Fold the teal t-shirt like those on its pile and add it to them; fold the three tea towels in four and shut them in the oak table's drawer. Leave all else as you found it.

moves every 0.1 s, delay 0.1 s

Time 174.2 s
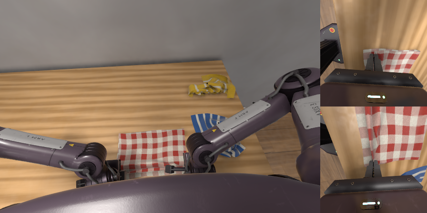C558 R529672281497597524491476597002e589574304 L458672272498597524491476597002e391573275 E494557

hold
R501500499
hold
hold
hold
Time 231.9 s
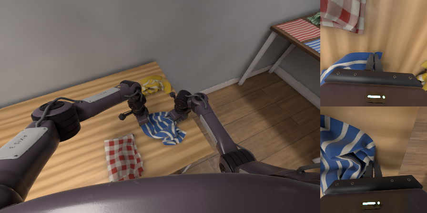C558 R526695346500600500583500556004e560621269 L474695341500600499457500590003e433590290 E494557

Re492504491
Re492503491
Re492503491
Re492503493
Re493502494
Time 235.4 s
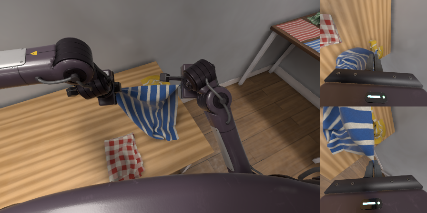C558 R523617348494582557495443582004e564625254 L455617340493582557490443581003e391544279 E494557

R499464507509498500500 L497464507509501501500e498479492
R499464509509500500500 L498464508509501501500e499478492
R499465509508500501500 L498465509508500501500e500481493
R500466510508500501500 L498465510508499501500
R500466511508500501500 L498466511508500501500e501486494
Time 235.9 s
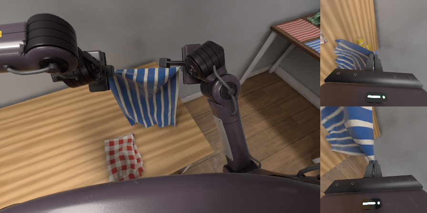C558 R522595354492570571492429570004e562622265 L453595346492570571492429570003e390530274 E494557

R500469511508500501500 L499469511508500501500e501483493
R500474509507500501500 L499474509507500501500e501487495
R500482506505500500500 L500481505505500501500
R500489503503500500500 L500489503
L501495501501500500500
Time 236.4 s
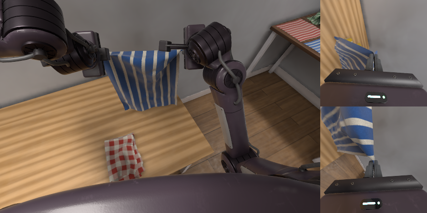C558 R521584359492562578493422562004e562619272 L452584350491563578493422562003e391524271 E494557

hold
hold
hold
hold
R501499499
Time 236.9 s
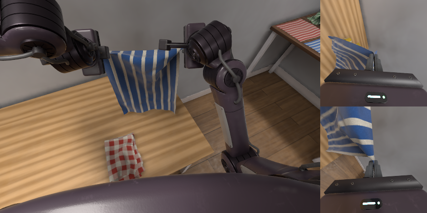C558 R521583359492562578493422562004e562619272 L452583351491562578493422562003e391524271 E494557

R502499499
hold
hold
hold
hold
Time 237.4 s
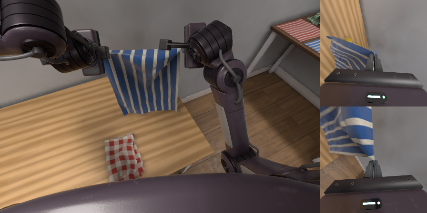C558 R522583359492562578493422562004e562619272 L452583351491562578493422562003e391524271 E494557

hold
hold
hold
hold
hold
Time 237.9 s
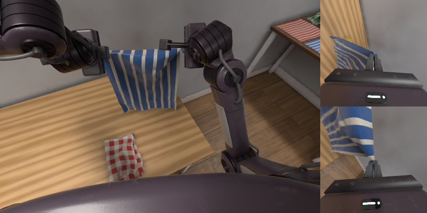C558 R521583359492562578493422562004e562619272 L452583351491562578493422562003e391524271 E494557

hold
hold
hold
hold
hold
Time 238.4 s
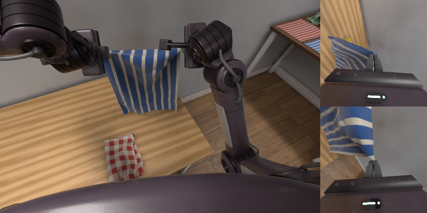C558 R522583359492562578493422562004e562619272 L452583351491562578493422562003e391524271 E494557

hold
hold
hold
hold
hold
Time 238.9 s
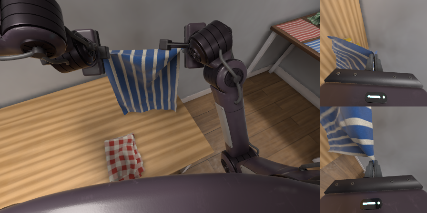C558 R522583359492562578493422562004e562619272 L452583351491562578493422562003e391524271 E494557

hold
hold
hold
hold
hold
hold
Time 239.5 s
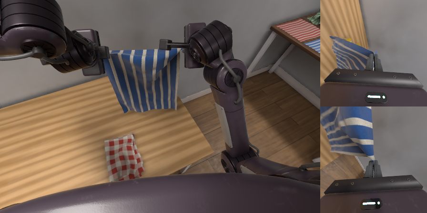C558 R522583359492562578493422562004e562619272 L452583351491562578493422562003e391524271 E494557

hold
hold
hold
hold
hold
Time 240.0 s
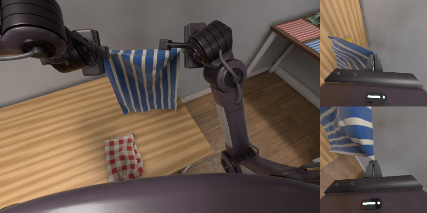C558 R522583359492562578493422562004e562619272 L452583351491562578493422562003e391524271 E494557

hold
hold
hold
hold
hold
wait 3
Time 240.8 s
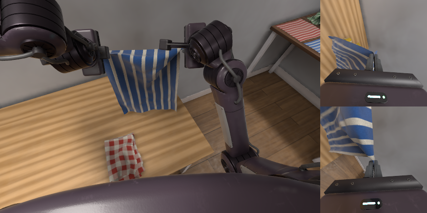C558 R522583359492562578493422562004e562619272 L452583351491562578493422562003e391524271 E494557

hold
B499502501
B497507503
R500499498 L500499498 B494515507
L498499497 B490523512
B487532517
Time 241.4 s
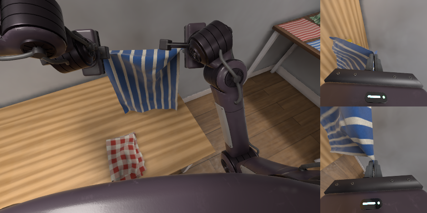C558 R521584358491562578493422562004e558619270 L451583350491562578493422562003e387524268 E494557

B484539520
B481545523
B479549526
B477553528
B476556529
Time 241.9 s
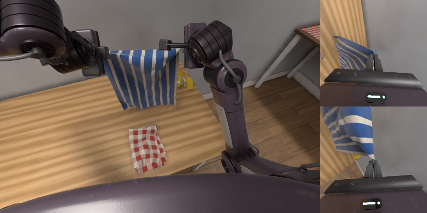C558 R522583358492562578493422562004e558619270 L452583350491562578493422562003e387524268 E494557

B475558530
B475558530
B475558530
B476556529
B477553528
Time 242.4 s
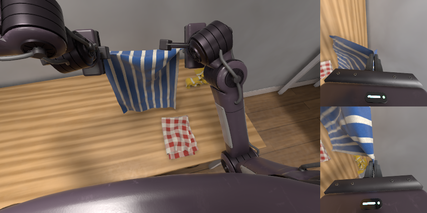C558 R522583359492562578493422562004e559619271 L452583350491562578493422562003e388524268 E494557

B479548526
L504499499 B481543523
B484538519
B487531515
B490523512
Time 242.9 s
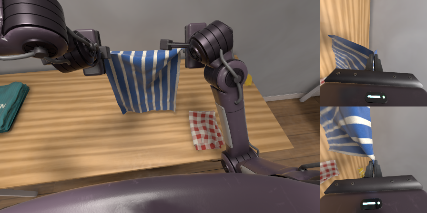C558 R522583359492562578492422562004e561619272 L453583351491562578493422562003e391524271 E494557

B494515508
hold
hold
hold
hold
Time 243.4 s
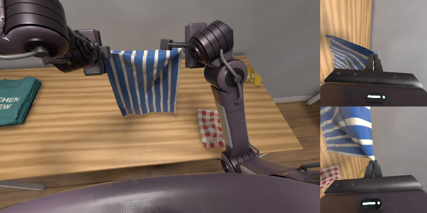C558 R522583359492562578493422562004e563619272 L453583351491562578493422562003e393524272 E494557

hold
hold
hold
hold
hold
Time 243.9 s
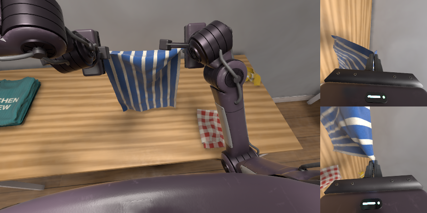C558 R522583359492562578492422562004e562619272 L452583351491562578493422562003e391524271 E494557

hold
hold
hold
R500499501 L500499502
R499499507 L499499507
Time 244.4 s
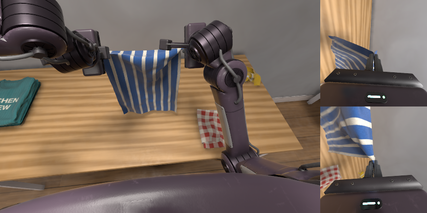C558 R522583359492562578493422562004e562619272 L452583351491562578493422562003e391524271 E494557

R499500515 L498499514
R499500522501500500500 L498500522501500500500
R498500527 L498500527
R497500530501500501500 L497500530501500500500
R497499531 L497500531e507502509
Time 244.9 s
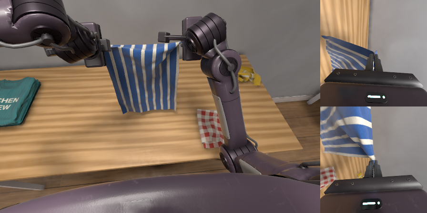C558 R520584369492562578493421561004e561617277 L451583361491562578493421561003e392526273 E494557

R498499531 L497499531502500500500
R498501532502499500500 L497500532
R497502533 L497503533502500500500
R497505535502500501500 L497505535
R497508534502500501500 L497508534502500500500e515506515
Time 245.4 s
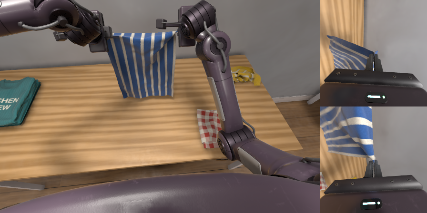C558 R518585390491560579493420560004e559609288 L448585382491560580493420559003e397530280 E494557

R499511524502500500500 L499510524
R500513510 L500511510
R501517492499500500500 L501516492499500500500
R502521478498500500500 L502521477498500500500
R503522471497500500500 L503522471497500500500
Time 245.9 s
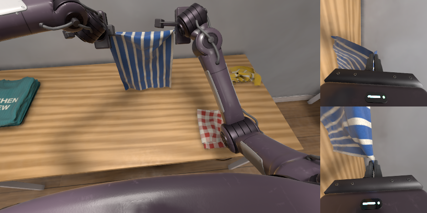C558 R517593396491560579493420560004e562610285 L447593387491560579493420560003e398532281 E494557

R504521471497500500500 L503521471497500499500
R504520472496500499500 L504520472496500499500e496504498
R504519473496500499500 L504519472496500500500
R503516472496500500500 L503516472496500500500
R503515470496500500500 L503516470496500500500
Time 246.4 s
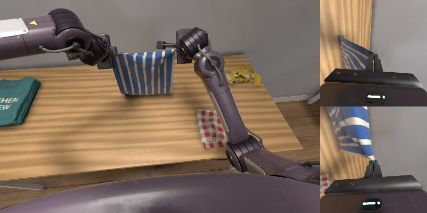C558 R519605381491565575492424565004e566617274 L449605373491565575493424565003e395535280 E494557

R503515469496500499500 L504514469496500500500
R504515469496500499500 L504514469496500499500e497502498
R504514469496500500500 L504514469496500499500
R504514469496500500500 L503514469496500500500
R504514469496500499500 L503514469496500500500
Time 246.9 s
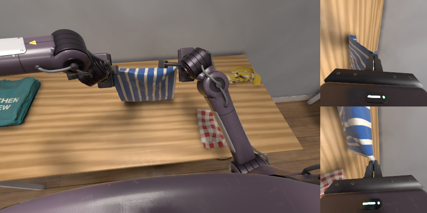C558 R521612366491570571492429570004e569621264 L451612358492570571492429570003e392537278 E494557

R503513470495500499500 L503513469495500500500
R503513470495500500500 L504513469495500500500e501501501
R503513469495500500500 L504513469495499499500e502500502
R504513469494500499500 L504512469495499499500
R504513469494500499500 L504512469494500500500
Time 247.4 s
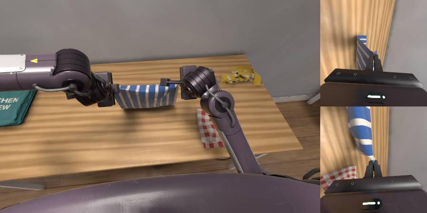C558 R523621348492577563491436576004e573624249 L453621340493577564491436576003e391538277 E494557

R503512469495500499500 L504512469494500500500
R503512469495500499500 L504512469495500500500
R504510472495500500500e507498481 L503510472495500500500
R503508476496500500500e505498484 L503508476496500499500
R502506482497500500500e503499490 L502506483497500499500
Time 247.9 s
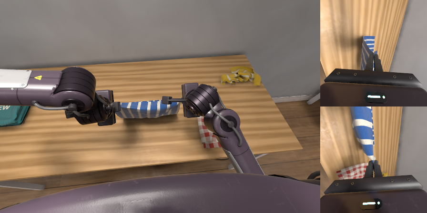C558 R525627332493583556490444582004e578623237 L455627324493583556490444582003e391541279 E494557

R501504489498500500500e501500494 L501504489498500500500
R501502495
hold
L500499499
hold
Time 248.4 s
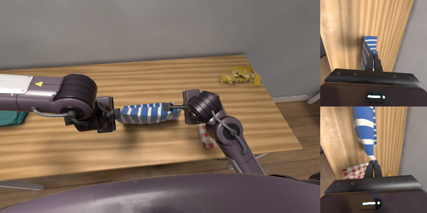C558 R525629328493584554490446583004e579623235 L455629320494584554490446583003e392541279 E494557

hold
hold
R499499499
hold
hold
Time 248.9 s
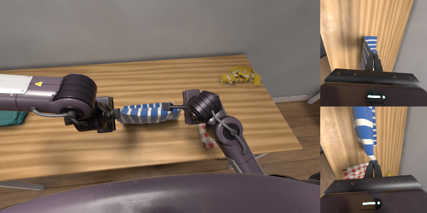C558 R525629328493584554490446583004e579623236 L455629320494584554490446583003e392541279 E494557

hold
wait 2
R500503498499500500500 L500503498499500500500
R499507498497500499500 L499507498498500500500
R497513498496500499500 L497513498496500500500
R496519497494500499500 L496519497494500499500e497505498
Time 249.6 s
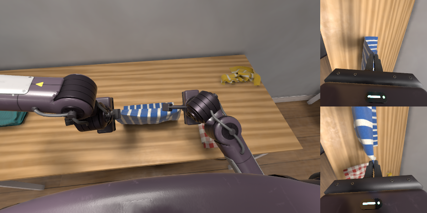C558 R525630328494585552490448585004e578623236 L455630320494585553490447584003e391542279 E494557

R496524496492500499500 L496524496492500499500e497509498
R497527495492500499500 L497526495492500499500e498513500
R499528494491500499500 L498528494491500499500e501511502
R500528494490500499500 L500528494490500499500
R501528494490500499500 L501528494490500499500
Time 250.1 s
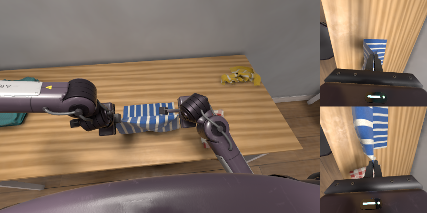C558 R523646326496593537489463592004e571625234 L453646318495593537489462592003e391548279 E494557

R501527496490500499500 L501526495490500499500
R500523503491501499500 L500522503491500499500
R499519512492501499500 L499519512492500499500
R498517520492500500500 L499517520492500499500
R497516526493500500500 L498516526493500499500
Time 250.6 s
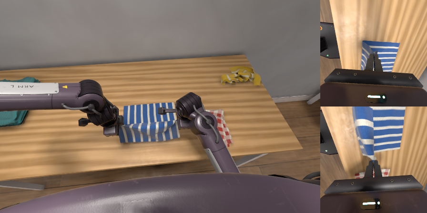C558 R523658328498598522489478597004e562626237 L453658320497598522489478597003e394553282 E494557

R498516527493500499500 L497516527493500499500e518505514
R499516526493500499500 L498516526493500499500
R499517523495500500500 L498517524494500499500
R499518521496500500500 L498518521496500500500
R498519519496500499500 L498519519497500500500
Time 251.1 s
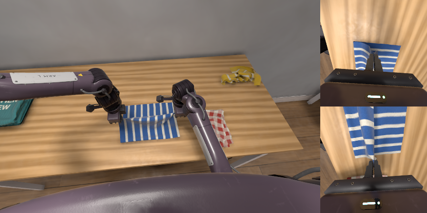C558 R521669343499600507489493599004e551625255 L451669335499600507488493599003e406558290 E494557

R498519518497500499500 L499519518496500500500
R499518517497500500500 L499518516496500500500
R500516514497500500500 L499515514497500500500
R500511509 L499511509
R500506504500500500500 L500506505500500500500
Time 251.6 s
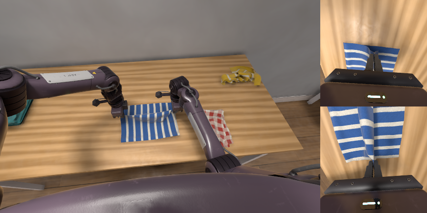C558 R520679352500600500489500599004e549621266 L450679344499600500488500599003e416566294 E494557

R500502500500500500500
hold
hold
hold
hold
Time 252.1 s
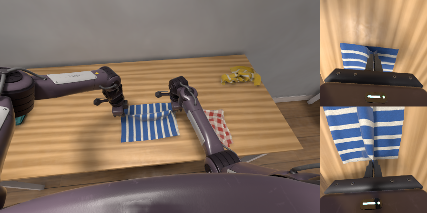C558 R520680353500600500489500599004e549621268 L450680346500600500488500599003e417566295 E494557

hold
L500499499
L499499499
hold
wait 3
R501501502 L500501500
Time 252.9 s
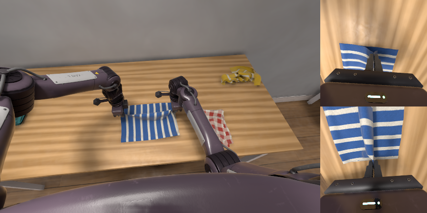C558 R520680353500600500489500599004e549621267 L449680346500600500488500599003e417566295 E494557

R501504505 L500504503
R501508510 L501509507
R502512513 L501513510499500499500
R501513515 L500514512
R500514515 L499514513
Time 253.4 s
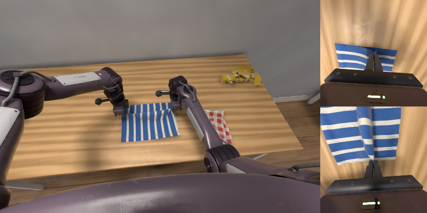C558 R520684358500600499489501599004e548618273 L449684349500600500488500599003e422570296 E494557

R499514514 L499514512
R499513513 L499513511
R499509509 L499509508
R500504505 L500505504
R500501501
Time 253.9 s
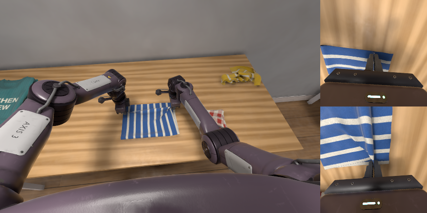C558 R519692366500600499489501599004e546612282 L449692356501600499488501599003e435578296 E494557

hold
hold
hold
hold
R501499499
L500498496
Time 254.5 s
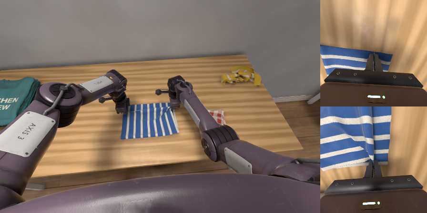C558 R519693366500600500489500599004e546611283 L448693357500600499488501599003e437580296 E494557

hold
hold
hold
R500499499500499500508 L500498498500500501509
R500500501501499500520 L500499499501500501521
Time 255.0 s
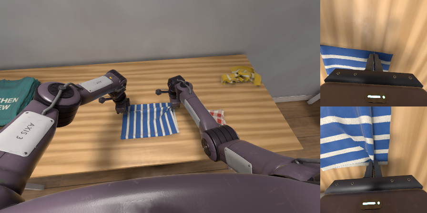C558 R519693367500600500488500599004e546611284 L449693357500600499488501599003e437579296 E494557

R501499504502500501500 L500499501502500500500
R501499506502500501521 L498499505502500500527
R500499508504500500500 L498498507504500501500
R500499510505500500500 L499498508505500501500
R501498512506500501500 L498498511506500501500
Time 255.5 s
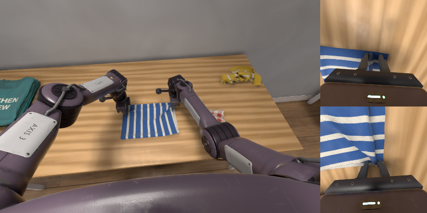C558 R519693370499600504488496599030e546610285 L448693360499600504488496599030e438580295 E494557

R500497514508500501500 L499498513508500500500
R500497514509500501500 L498496513509500501500
R499496515510500501500 L497495514510500501500
R499496515511500501500 L498495515511500501500
R499494515510500501500 L498494514510500501500
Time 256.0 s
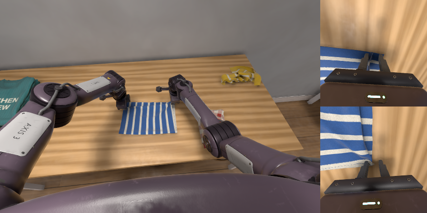C558 R518692380497597522488477597030e548610286 L447692370497597522489478597030e433579295 E494557

R499487512507500501500 L499487511507500501500
R499478508504500501500 L499479508504500500500e495486504
R500469501501500500500 L500469502501500500500
R501464496498500500500 L501463495498500500500
R501468493497500500500 L500467492497500500500
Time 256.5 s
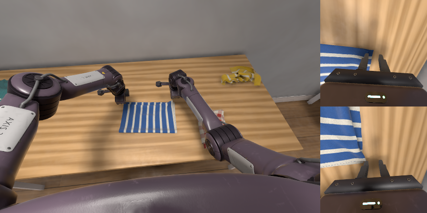C558 R518679384496596528488472595030e549612283 L447679374496596528489472595030e425569297 E494557

R501475493497500499500 L500475493497500499500
R501487495 L500487495
R501495499499500500500 L501496498499500500500
hold
hold
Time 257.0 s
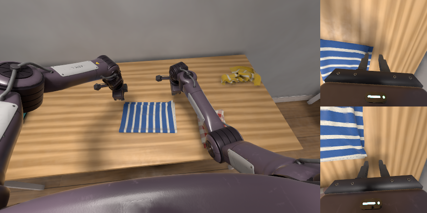C558 R518673383497597525488475596030e550612283 L447673373497597525489475596030e423565297 E494557

hold
hold
R500499498
R500499498
hold
hold
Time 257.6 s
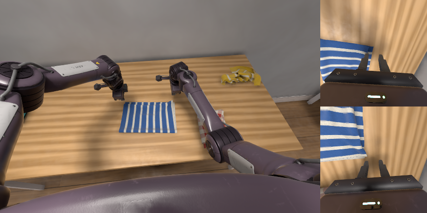C558 R518673383497597525488475596030e550612283 L447673372497597525489475596030e423565297 E494557

hold
B503504493
B507512481
B512520467
B518527455
B523533445
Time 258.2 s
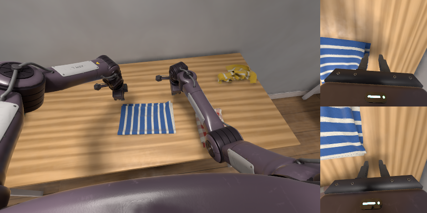C558 R518673383497597525488475596030e548612284 L446673373497597525489475596030e422565301 E494557

B525538437
L499499499 B527541431
B529542428
B530543427
B529541429
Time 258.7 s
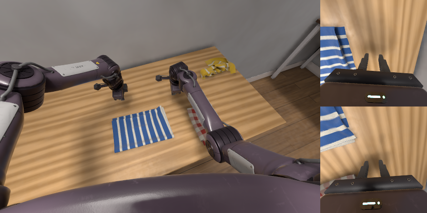C558 R518673383497597525488475596030e549612283 L447673373497597525489475596030e423565301 E494557

B527538434
B524535442
B519530451
B514523461
B510515474
